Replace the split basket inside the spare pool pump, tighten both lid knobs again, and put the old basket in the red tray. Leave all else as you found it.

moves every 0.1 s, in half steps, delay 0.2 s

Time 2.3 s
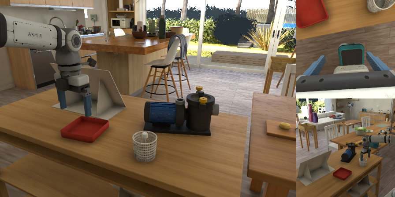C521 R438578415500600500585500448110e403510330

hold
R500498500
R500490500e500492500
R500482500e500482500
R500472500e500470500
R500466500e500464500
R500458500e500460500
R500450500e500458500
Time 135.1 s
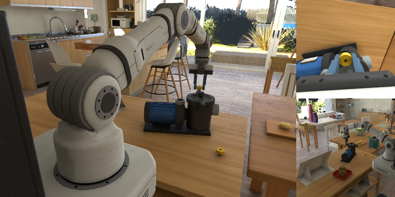C521 R564589507500600499594500466030e517505431

R496506497500614500500
R496506497500614500500
R496506497500616502500
R496506497500616502500
R496506497500616502500
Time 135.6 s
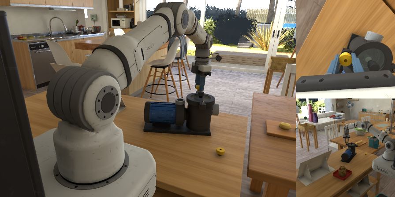C521 R564589507500600500519500402030e517504431

R496506499500616502500
R496506499500616500500
R496506499500616500500
R496506499500616500500
R496506501500616500500
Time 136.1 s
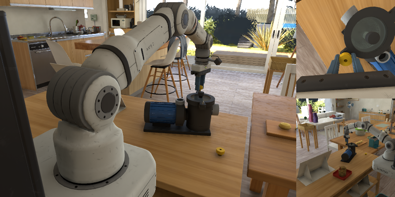C521 R564589507500600500424500435030e517504431

R496506501502616500500
R496506501502608500500
R496506499500568500500
R496506499500528500500
hold
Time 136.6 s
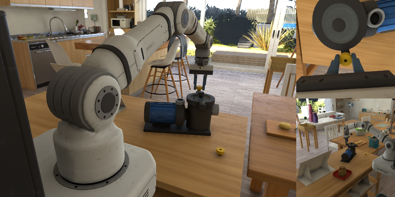C521 R564589507501600501404500527030e517504431

hold
R498506500500500500514
R498506500500500500512
hold
hold
R500498500500492500500
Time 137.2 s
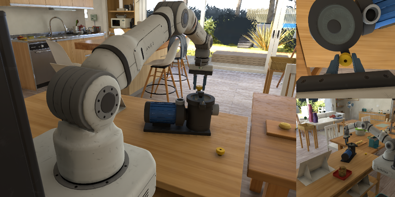C521 R564589507500600501405500532037e517504431

R498498500500454500500
R500498500500412500500
R500498500500390500500
R500500500500386500500
R500500500500386500500
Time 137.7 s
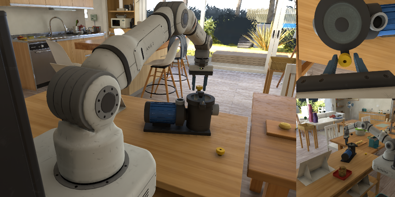C521 R563589507500600501400500500042e516504431

R500500500500386500500
R500500498500386500500
R500500498500386500500
R500498498500386500500
R500498500500386500500
